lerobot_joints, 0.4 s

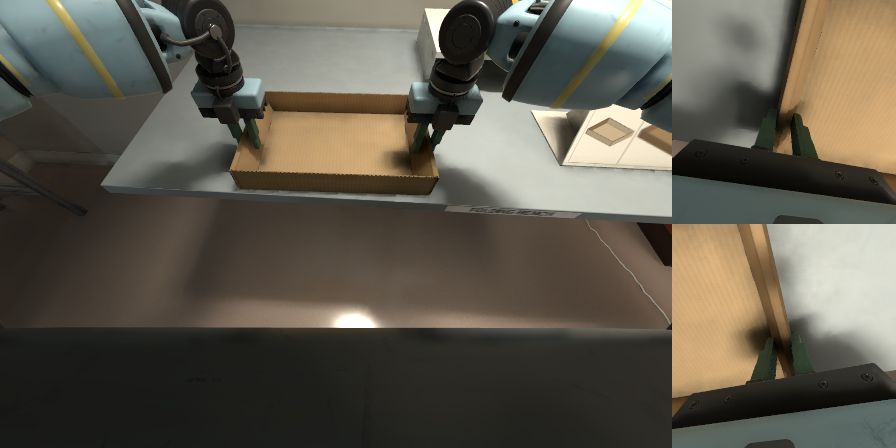R joints 127 32 -95 82 94 -87 53, 597 -182 38, 1 1 -100, -4 -100 -1, 20. L joints 130 30 -100 78 -83 84 -135, 612 185 38, 1 -1 -100, -4 -100 1, 20. Torso joints 306. Base. Head 0 60. Camera 208 0 390, 50 0 -87, 0 -100 0
{"right_j1.pos": 127.3, "right_j2.pos": 31.6, "right_j3.pos": -95.1, "right_j4.pos": 82.2, "right_j5.pos": 93.7, "right_j6.pos": -86.9, "right_j7.pos": 52.7, "right_grip.pos": 18, "left_j1.pos": 130.1, "left_j2.pos": 29.8, "left_j3.pos": -100.0, "left_j4.pos": 77.8, "left_j5.pos": -83.0, "left_j6.pos": 84.0, "left_j7.pos": -135.2, "left_grip.pos": 19, "t1.pos": 306.2, "forward.pos": 0.0, "left.pos": 0.0, "turn_left.pos": 0.0, "pan.pos": 0.1, "tilt.pos": 60.3}

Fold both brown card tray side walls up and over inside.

{"right_j1.pos": 126.5, "right_j2.pos": 31.2, "right_j3.pos": -95.7, "right_j4.pos": 82.2, "right_j5.pos": 93.0, "right_j6.pos": -86.3, "right_j7.pos": 53.1, "right_grip.pos": 31, "left_j1.pos": 129.1, "left_j2.pos": 29.3, "left_j3.pos": -100.5, "left_j4.pos": 77.7, "left_j5.pos": -83.7, "left_j6.pos": 83.4, "left_j7.pos": -134.8, "left_grip.pos": 32, "t1.pos": 305.5, "forward.pos": 0.0, "left.pos": 0.0, "turn_left.pos": 0.0, "pan.pos": 0.1, "tilt.pos": 60.3}
